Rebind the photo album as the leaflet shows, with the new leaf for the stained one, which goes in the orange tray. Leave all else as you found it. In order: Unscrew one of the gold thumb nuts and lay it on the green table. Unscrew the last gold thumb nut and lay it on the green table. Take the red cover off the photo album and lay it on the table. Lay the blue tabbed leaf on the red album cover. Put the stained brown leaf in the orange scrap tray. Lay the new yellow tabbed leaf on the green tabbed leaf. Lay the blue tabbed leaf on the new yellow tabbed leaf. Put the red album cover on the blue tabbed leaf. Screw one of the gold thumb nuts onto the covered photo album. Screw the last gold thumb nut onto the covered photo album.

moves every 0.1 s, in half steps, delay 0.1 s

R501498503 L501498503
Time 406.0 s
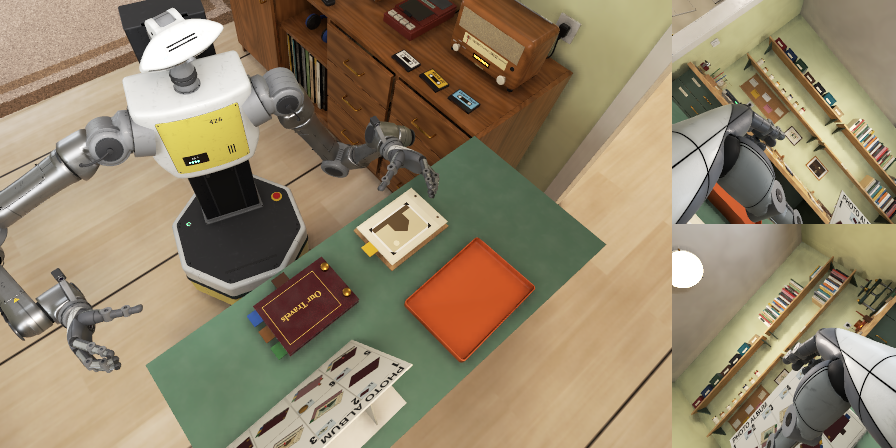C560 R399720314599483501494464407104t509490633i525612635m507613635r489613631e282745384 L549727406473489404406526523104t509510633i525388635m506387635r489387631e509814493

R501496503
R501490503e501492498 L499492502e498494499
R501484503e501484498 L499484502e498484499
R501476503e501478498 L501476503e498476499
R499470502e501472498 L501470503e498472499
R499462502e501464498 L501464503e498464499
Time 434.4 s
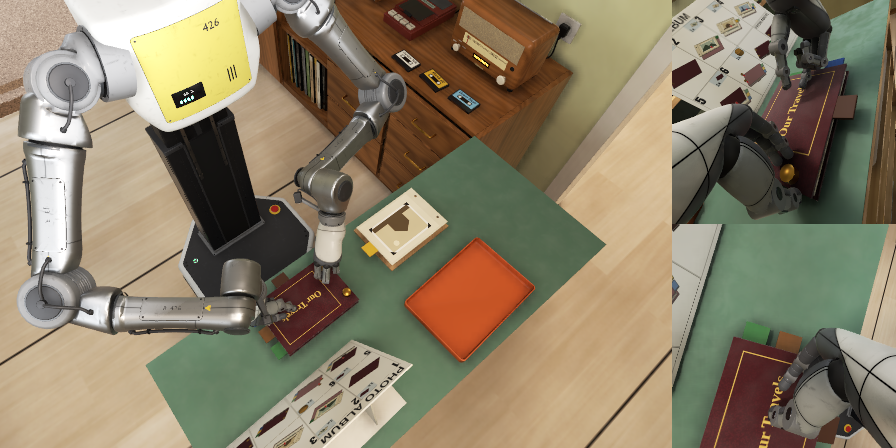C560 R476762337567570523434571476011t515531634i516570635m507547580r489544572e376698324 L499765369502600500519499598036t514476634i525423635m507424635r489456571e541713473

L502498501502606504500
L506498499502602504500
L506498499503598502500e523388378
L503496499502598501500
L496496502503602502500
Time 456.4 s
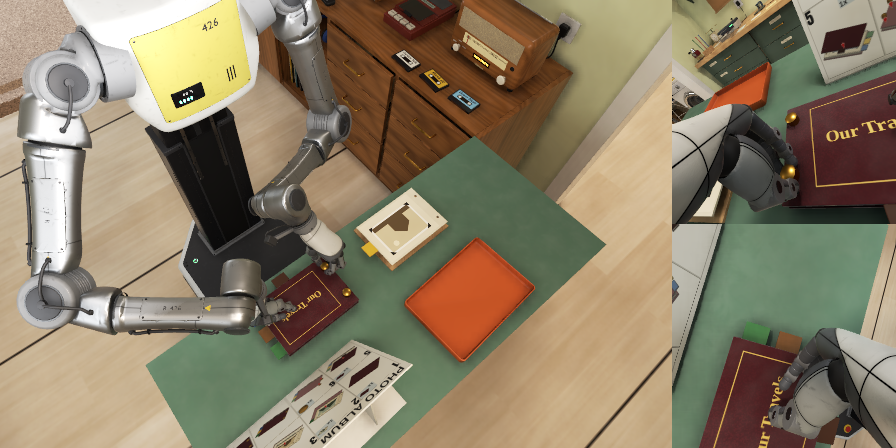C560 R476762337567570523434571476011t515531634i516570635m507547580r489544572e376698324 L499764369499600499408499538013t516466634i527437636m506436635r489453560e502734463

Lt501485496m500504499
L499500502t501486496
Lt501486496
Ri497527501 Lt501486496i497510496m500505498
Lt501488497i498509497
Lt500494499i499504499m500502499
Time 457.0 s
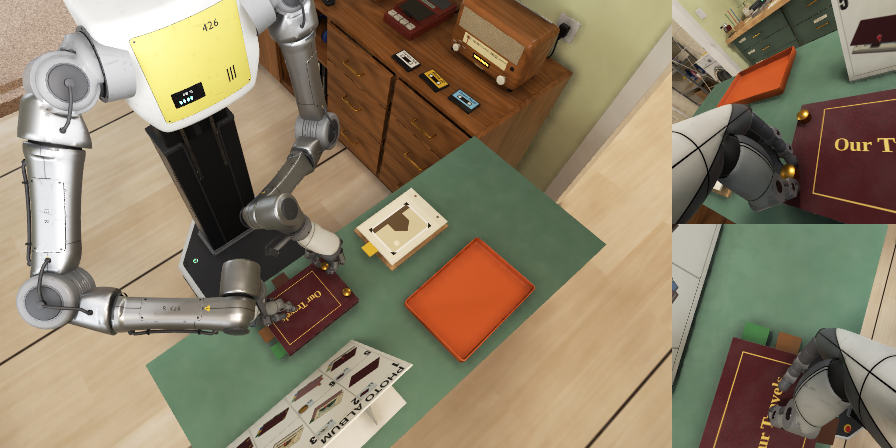C560 R475762336567570523434571477011t515531634i516569636m507547580r489544572e376698324 L499764369500600500403500523013t516465634i526436636m506436635r489453560e494735458

Lt500501500i501500500m500499500
Ri496528501
Lt500501500i500499500m500499500
Lt500501500m500499500
Lt500502500i499498500m500498500
Lt499505500i499494499m500494500r500501502
Lt499508500i499489499m500491500r500502505
Lt499507500i499490499m501491500r500501506
Lr500501506
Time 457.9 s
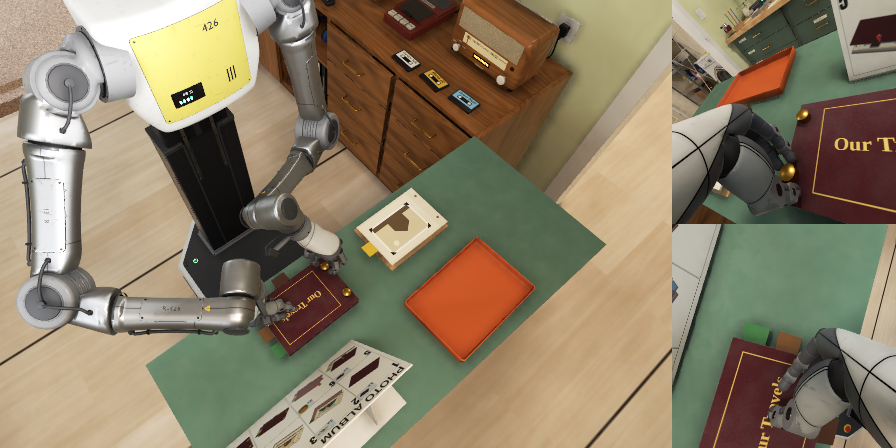C560 R475762336567570523434571477011t515531634i516569635m507547580r489544572e376698324 L499764369500600500403500523028t515472634i526429636m506428635r489454562e494735458

Lt500501500i500499500r500501505
Ri496529500 Lr500502504
L502498501500532500500r500501503e542494519
L502498501500578500500
L503500502499604502500e624470563
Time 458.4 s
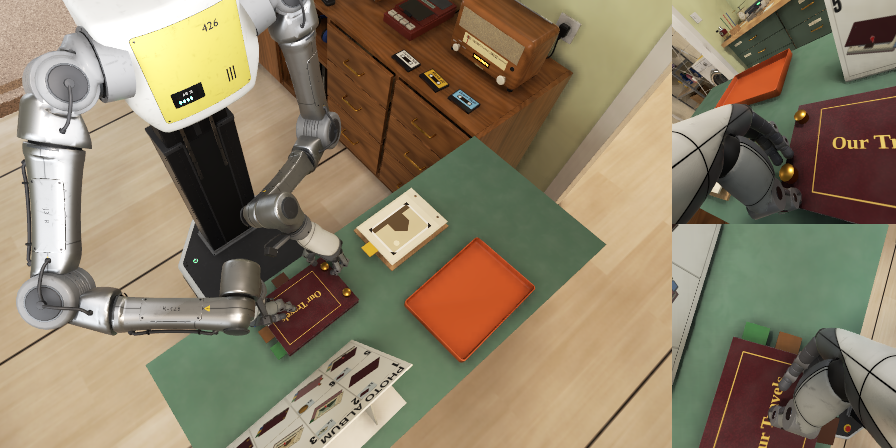C560 R475762337567570523434571477011t515531634i516570635m507547580r489544572e376698324 L499764369500600501405500533037t514476634i526423635m507423635r489457570e497734460

Ri496528501 L501500503499610502500
L501498503499610502500e641434546
L499498502501610503500
L501498503499610504500
Ri497527502 L501498503499610504500e632382481
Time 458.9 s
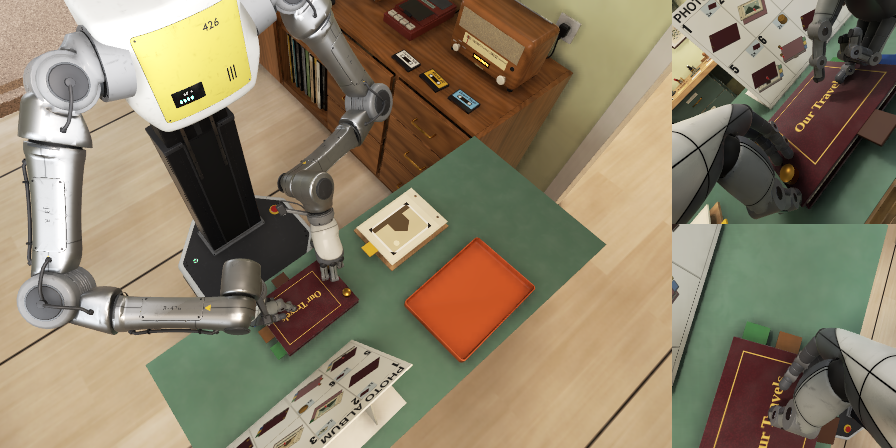C560 R476762337567571523434571476011t515531634i516570635m507547580r489544572e376698324 L499764369502600501477500597037t514476634i526424635m507423635r489457571e532720472

L499498502499612504500
Ri497526502 L500498500501610506500
L502496501502600504500
L504496501502588504500
L507496500502580504500e516368375
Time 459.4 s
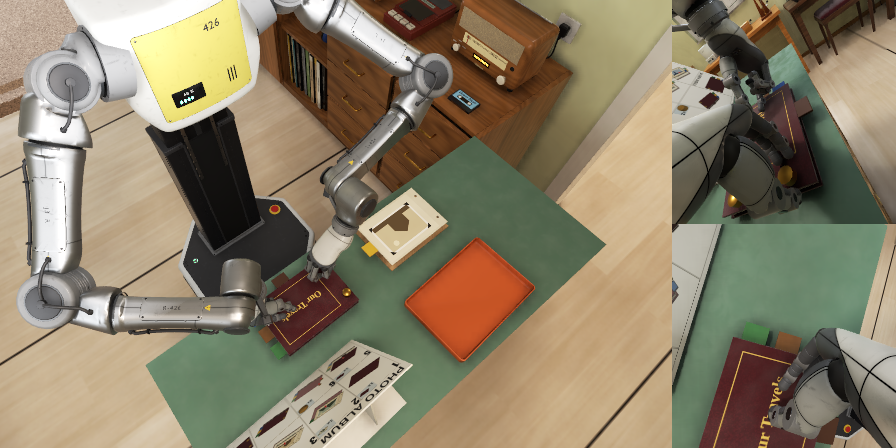C560 R475762337567571523433571476011t515531634i516570636m507547580r489544572e376698324 L498765369502600500565499576037t514476634i526424635m507423635r489457571e561684455

Ri496527501 L507496500502578501500e490424401
L503496499503582499500e475490434
L497496501503588502500
L496496502503598502500
L496496499503606499500
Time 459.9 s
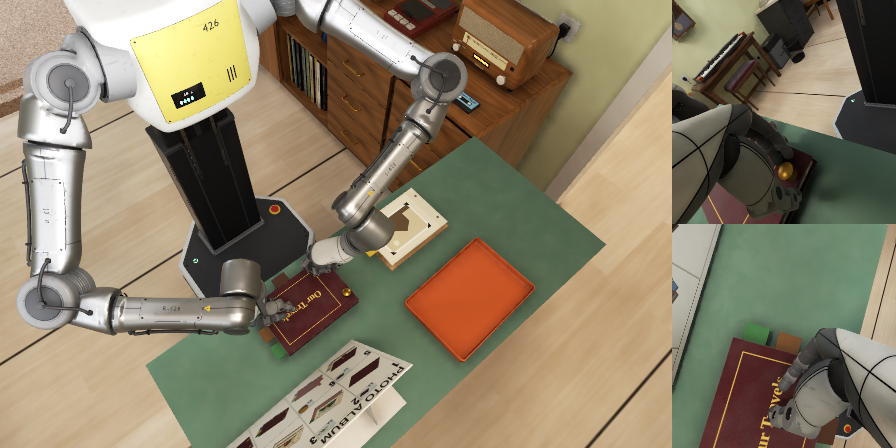C560 R475762336567570523434571477011t515531634i516569636m507547580r489544572e376698324 L500765369500600499600500500037t514476634i526424635m507423635r489457571e559670433

L496498499503608499500e437502408
L497498501503610499500
L499498502502610497500e433492418
L500498500502610497500
Ri497527500 L500498500502612497500
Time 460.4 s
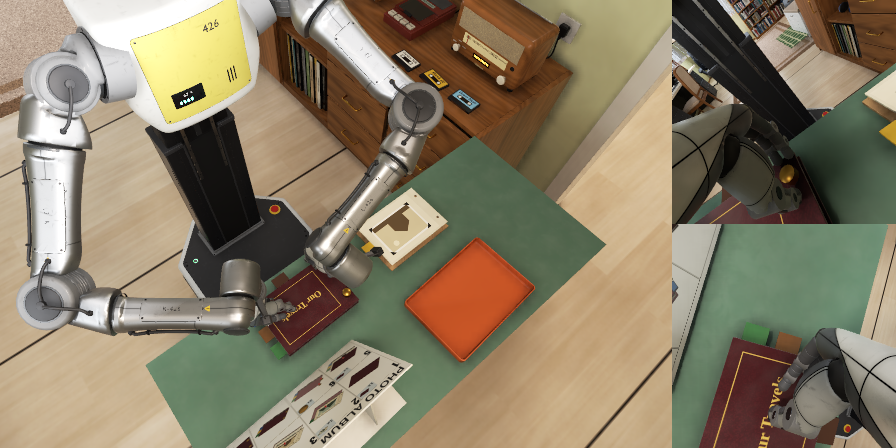C560 R475762336567570523434571477011t515531634i516569636m507547580r489544572e376698324 L499764369499600499552500415037t514476634i526424635m507423635r489457571e544670412

L499498502502594497500e454486454
L500498500499550497500
Ri496527501
L501500503501502498500
Lt501496500i500503500m500503500
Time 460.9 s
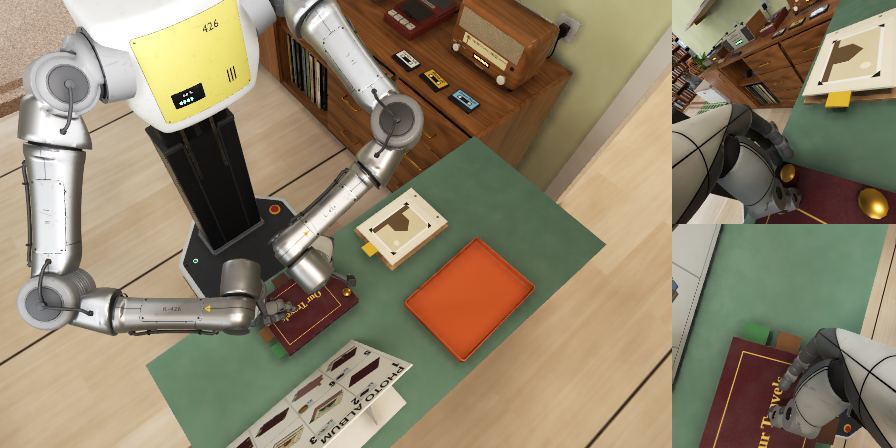C560 R476762337567570523434571477011t515531634i516570635m507547580r489544572e376698324 L499764369499600500490499400037t514476634i526424635m507423635r489456571e535668402

Ri496527502 Lt501494500i500505500m500505500
Li500505500m500505500
Lt501495500i500505500m500505500
Lt501496500i500505500m500505500
Lt501496500i500505500m500505500
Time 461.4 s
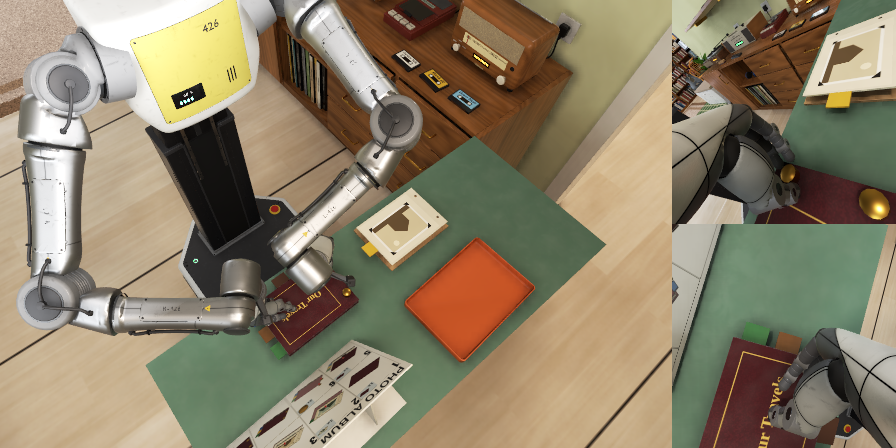C560 R475762336567570523434571477011t515531634i516570635m507547580r489544572e376698324 L499764369500600500490500400024t515469634i526429635m507429635r489456571e535668402

Lt500500499i500505500m500505500
Lt500501500i500505500m500505500
Li500506500m500505500
Lt500499500i499502500m500501500
Ri497527501 Lt501493498i499503498m500502498r500500499
Lt501487496i498505497m499505497r500500497
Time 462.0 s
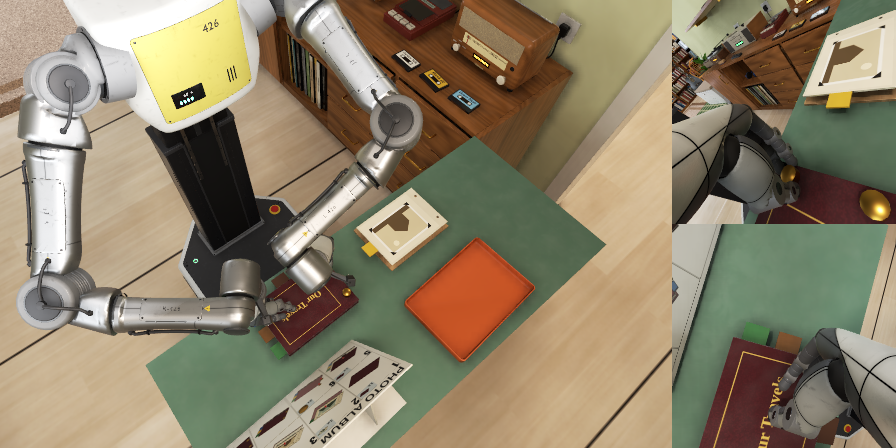C560 R475762336567570523434571477011t515531634i516570635m507547580r489544572e376698324 L499764369500600500490500400017t515469634i526436636m507436636r489457571e535668402

Lt501486496i499507497m499506497
Lt501488497r500500497
Lt500488497i499508498m500506498r500500497
Lt500488497r500500497
Ri496528501 L502498501500482500500t500488497r500500497
L502498501500440500500t500488496r500499497
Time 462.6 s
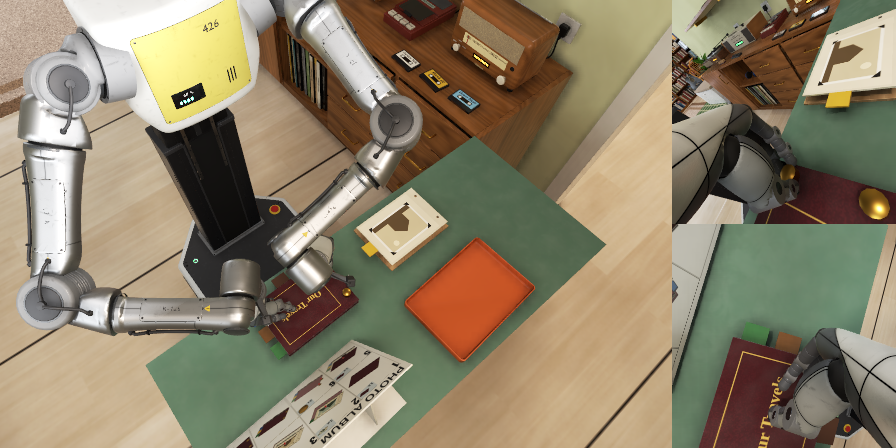C560 R475762336567570523434571477011t515531634i516569635m507547580r489544572e376698324 L499764369500600500490500400014t516467634i526436635m507437635r489456566e535668402

L502498501500406500500t500488496r500499497e539514542
L502498501500392500500t500488496r500499497
L502498501499390502500t500488496e556510563
L501498503499390502500t500488497r500499498
L502498504499390502500t500488497r500498499e562504584
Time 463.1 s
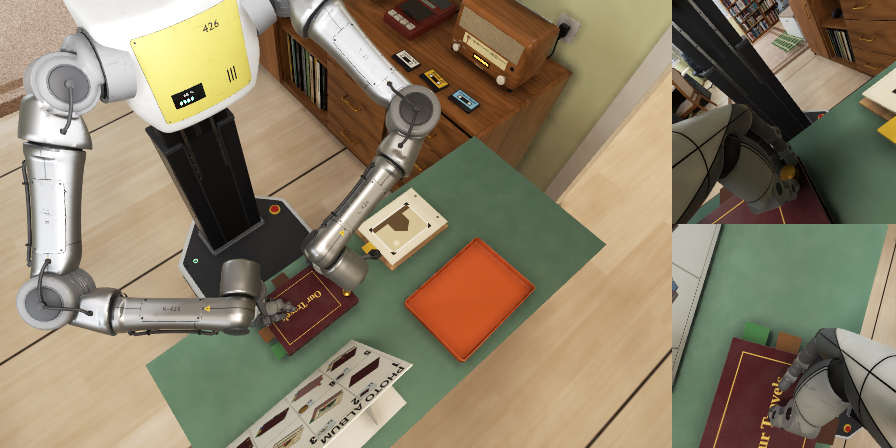C560 R475762336567570523434571477011t515531634i516569635m507547580r489544572e376698324 L499764369501600500558500418014t516466634i526437636m507437635r489455562e546671414

L502498504499390502500t500488497
L503498502499394502500t500488496e553494582
L503500502499402502500t499488496
L503500502497412501500t499489497m500506497
L499500504497416501500t499489497e521534582
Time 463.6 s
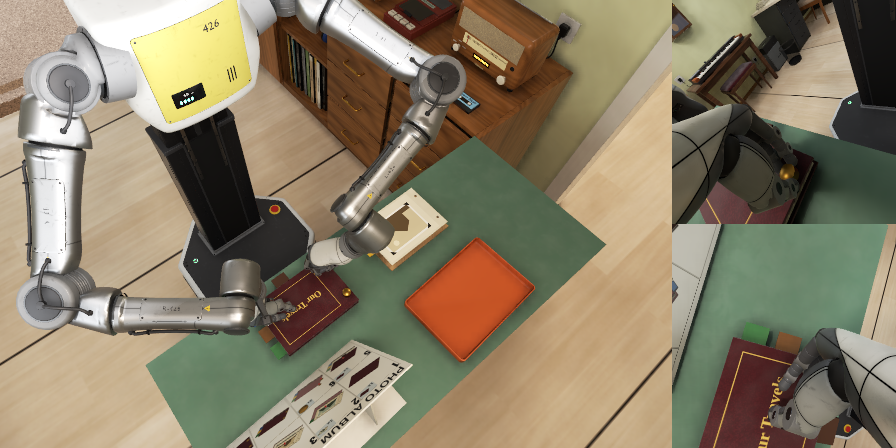C560 R475762336567570523434571477011t515531634i516570635m507547580r489544572e376698324 L499764369501600501599499515013t516465633i527436636m507436635r489453560e560669434

L498498503498416503500t499490498i497509497e503588609
L498498503496414502500t499489497
L498500503496404499500t499489497i498507497
L496500502497394498500t499489497
Ri497528501 L499498502497388498500t499489496
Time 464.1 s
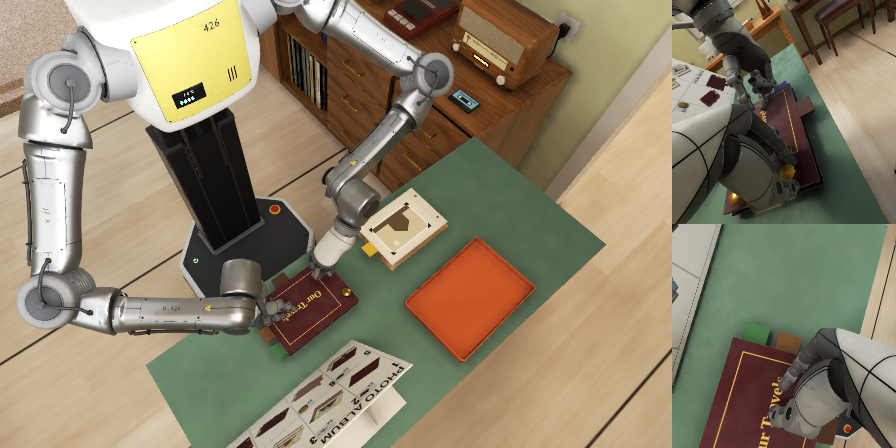C560 R475762336567571523433571477011t515531634i516570635m507547580r489544572e376698324 L499764369500600501557499582014t516466634i526437635m507436635r489453560e557692461

L499498502497388498500t499489497
L499500502497388498500t498489497
L499500502498390499500t498489497i498508497
Ri496528501 L499498502499390497500t498489497e360576467
L497498501501390496500t498489497e368554445
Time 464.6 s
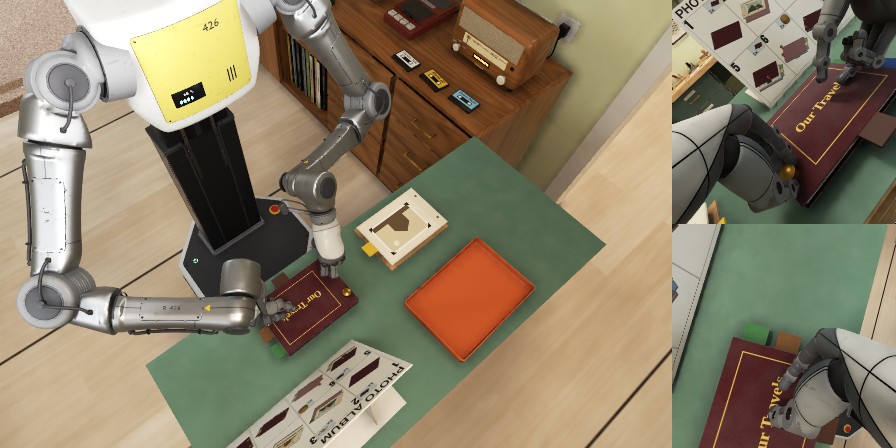C560 R475762337567570523434571476011t515531634i517570635m507547580r489544572e376698324 L499764369498600500457499590014t516466634i526436635m507436635r489453560e524726472

L499498502501388496500t498489497e380536427
L499498502502400497500t498489497
L499498502502440497500t498488497
Lt498488497m500505498
L499498502499496497500t498488497
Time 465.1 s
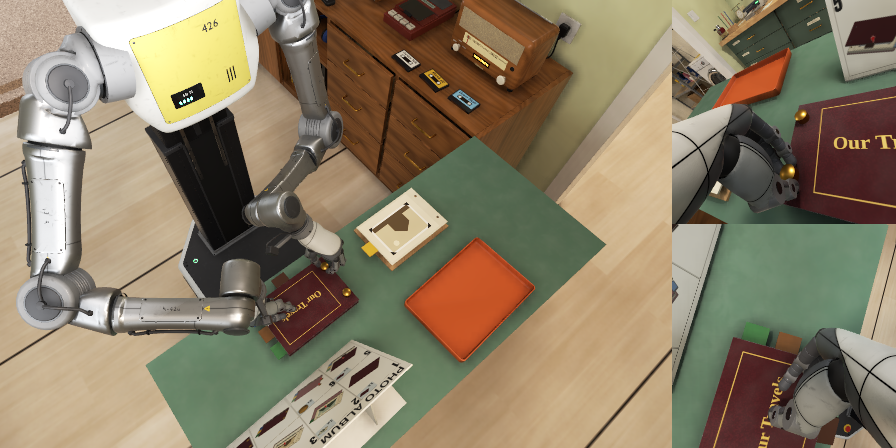C560 R475762336567570523434571477011t515531634i516569635m507547580r489544572e376698324 L499764369499600500403499525014t516466634i526436635m507437635r489453560e495735458

Lt497489497
Lt497489496
Lt498492498i499505499m500504499
Lt499498500i500502500m500501500
Lt500501500i500499500m500500499
Lm500499500
Lt500501500
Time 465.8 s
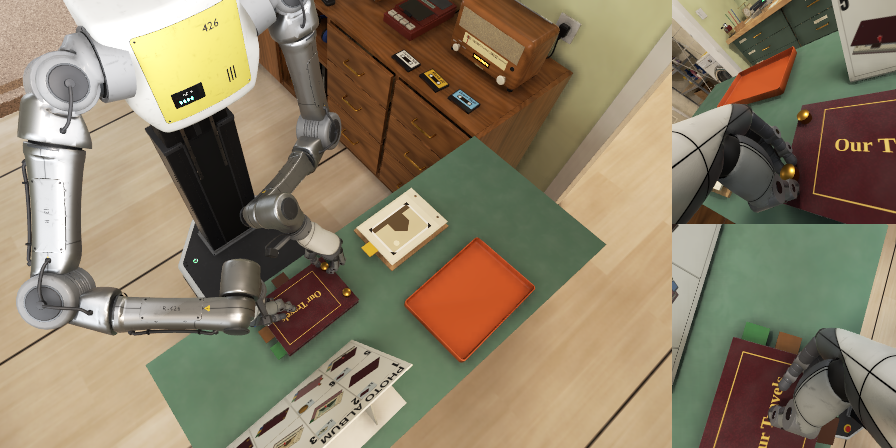C560 R475762336567570523434571477011t515531634i516570635m507547580r489544572e376698324 L499764369500600500403500523016t516467634i526435636m507435635r489453560e495735458

Lt500501500i500499500m500499500
Lt499503500i500497500m500497500
Lt499506500i499491499m500490499r500502503
Lt499508500i499490500m500488500r500503507
Lt499505500m500492500r500503507
Lt500502500m500498500r500501506
Lr500500504
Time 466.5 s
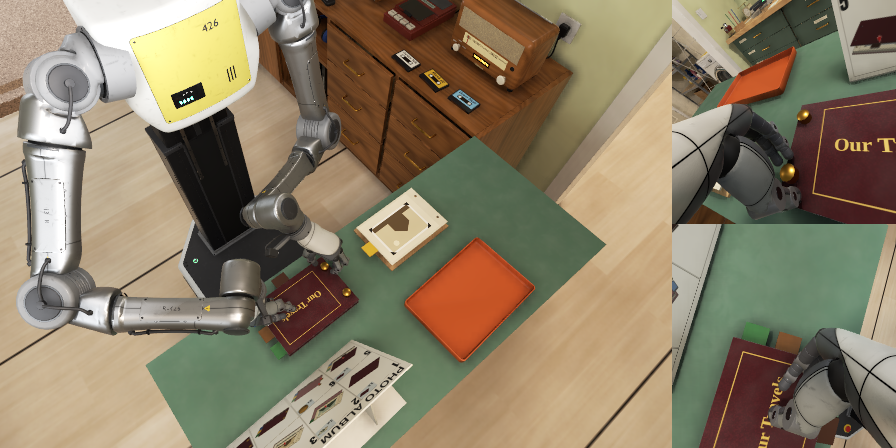C560 R475762336567570523434571477011t515531634i516570635m507547580r489544572e376698324 L499764369500600500403500523036t514475634i525424635m507423635r489456567e495735458

L502500501500510500500r500500503
L502500501500550500500e563490531
L502498501500590500500
L502498504500608500500e631460561
L501498503501610503500
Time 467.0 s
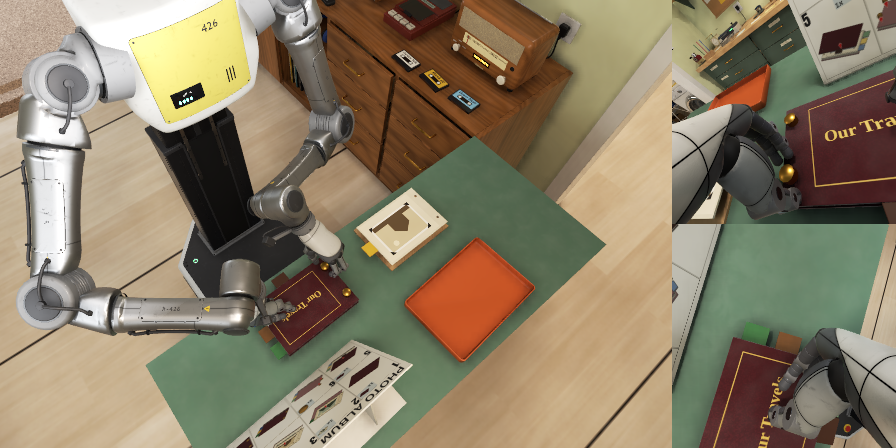C560 R475762336567570523434571477011t515531634i516570635m507547580r489544572e376698324 L499764369501600500417501556036t514476634i525423635m507423635r489457571e507733464

L499498502501610503500e639426537
L499498502499610504500
L501498503499610504500
L502498501499610504500e625374467
L500496500499610504500
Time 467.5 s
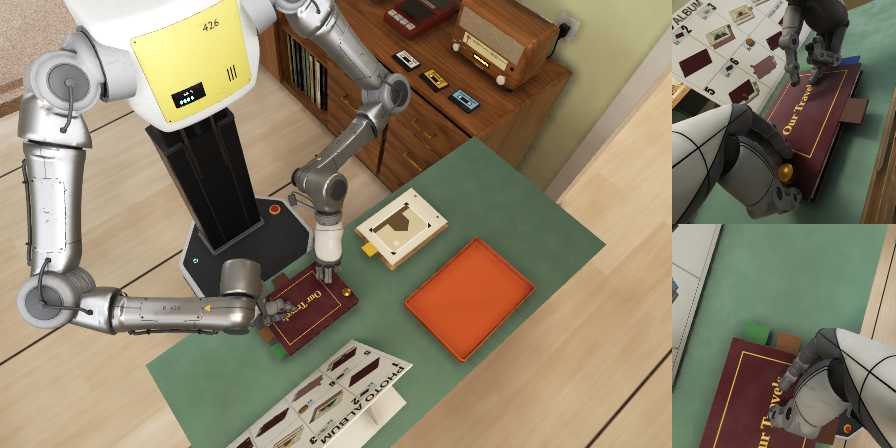C560 R475762337567570523434571477011t515531634i516570635m507547580r489544572e376698324 L499765369502600501507499600036t514475634i525423635m507423635r489457571e542712471

L500496500501606506500
L503496499502592504500
L506496499502580504500
L504496501501576503500e504374377
L504496498502574501500e483440411
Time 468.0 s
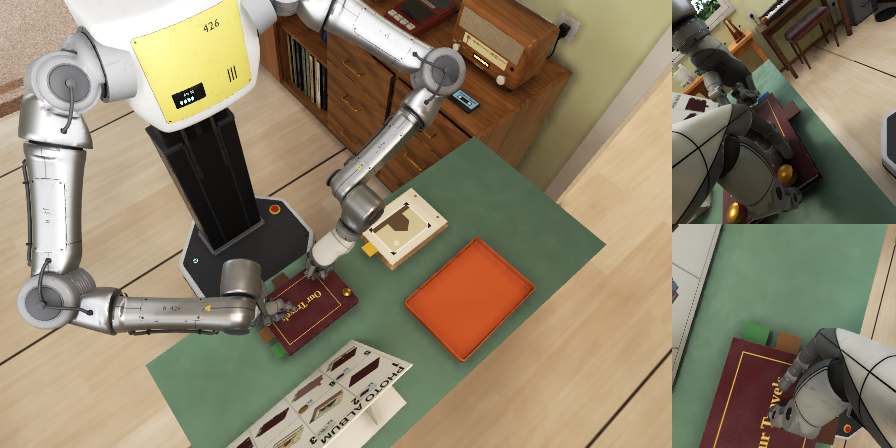C560 R475762336567571523434571477011t515531634i516570635m507547580r489544572e376698324 L499765369501600500584500554036t514475634i525423635m507423635r489457571e563673445

L498496499503578499500e472506445
L496496502504586501500
L496496502503598502500
L496496499502606501500
L496496499503610499500e436502410
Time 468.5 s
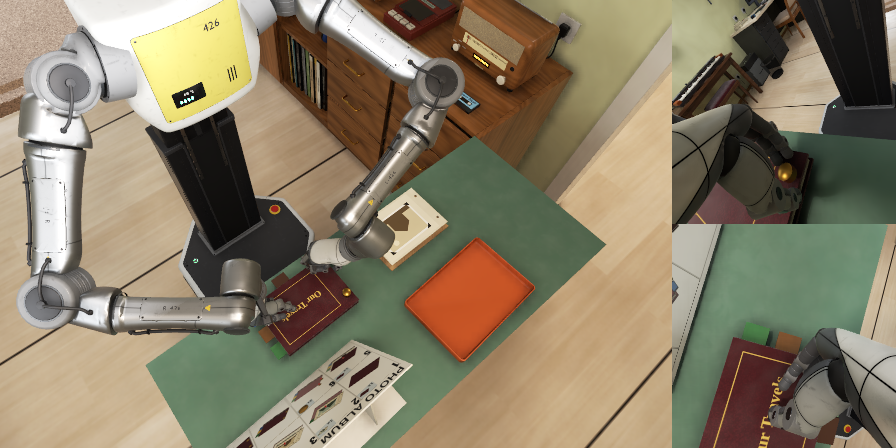C560 R475762337567571523433571476011t515531634i516570635m507547580r489544572e376698324 L500764369500600499598500479036t514475634i525423635m507423635r489457571e556669428

L497498498504610498500
L497498498502610497500e430494418
L497498501501610498500
L500498500501610498500e441486440
L499498502501590496500
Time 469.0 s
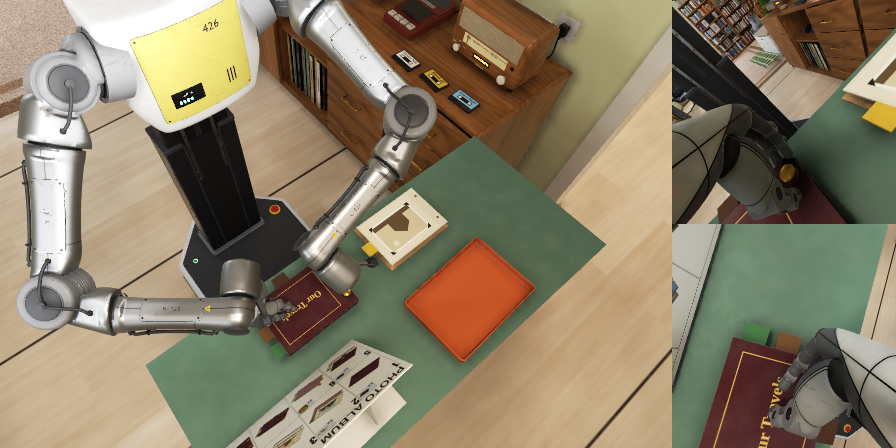C560 R475762336567570523434571477011t515531634i516570635m507547580r489544572e376698324 L499764369498600499532500405036t514475634i525423635m507423635r489457571e540669408

L497498501501546496500
L499498502501514498500
L502500501
Lt500497500i500503500m500503500
Lt501495500i500505500m500504500
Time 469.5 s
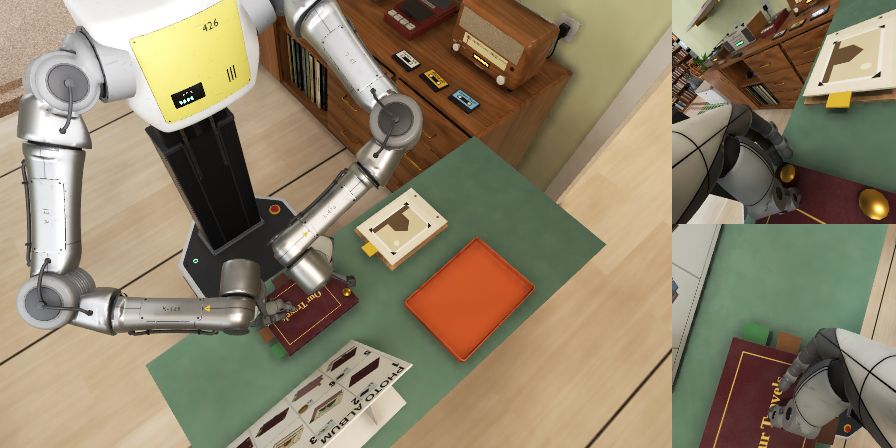C560 R475762336567570523434571477011t515531634i516570635m507547580r489544572e376698324 L499764369500600500490500400036t514475634i525423635m507423635r489457571e535667402

Li500505500m500504500
Lt501496500i500505500m500504500
Lt501496500i500505500m500504500
Li500505500m500504500
Lt501496500i500505500m500504500
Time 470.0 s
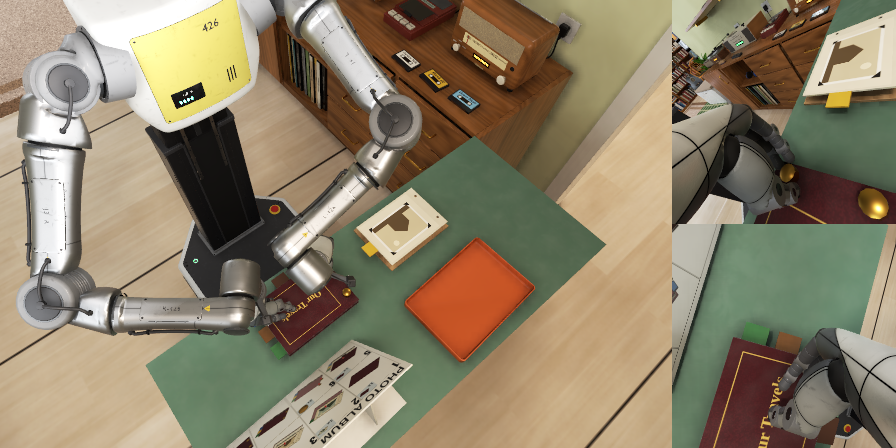C560 R475762336567570523434571477011t515531634i516570635m507547580r489544572e376698324 L499764369500600500491500400023t515469634i525430636m507430635r489457571e535667402

Lt501496500i500505500m500504500
Lt500501500i500501500m500505500
Lm500505500
Lt500496499i500504499m500500499
Lt501490498i499506498m499502498r500500499
Lt501488497i499507498m499504498r500500497
Lt501490497
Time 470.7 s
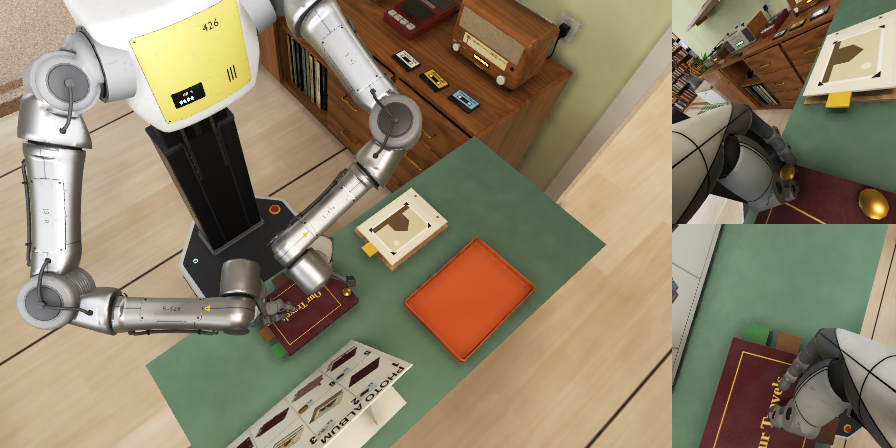C560 R475762336567570523434571477011t515531634i516570635m507547580r489544572e376698324 L499764369500600500491500400015t516466634i526435636m507435635r489457570e535667402

L499498502500478500500t501490497i499507498r500500497
L501498503500436500500t500490497r500500497
L501498503500404500500t500490497r500500497e540512540
L502498501500392500500t500489497r500500497
L502498501499390502500t501487496i498508497m500503498r500499497e560510565
